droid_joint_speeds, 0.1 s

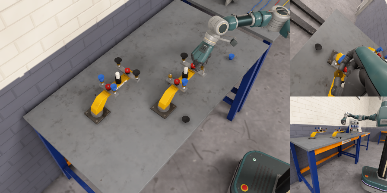R joints 95 31 -85 80 110 -65 -29, 596 8 1068, 1 0 -100, 24 97 0, 6, tips 17 32 106, 18 61 108, 7 45 62, -10 43 56, -22 41 51. Torso joints 688. Base. Camera 373 950 2155, 29 -50 -82, -88 -48 -2

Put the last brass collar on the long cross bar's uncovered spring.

[-0.16, 0.30, 0.05, 0.12, -0.01, -0.01, -0.22, 1.00, 0.000, 0.000, 0.000, 0.000, 0.000, 0.000, 0.000, 0.000, 0.000, 0.000, 0.000, 0.000, 0.000, 0.000, 0.000, 0.000, 0.000, 0.000, 0.00]
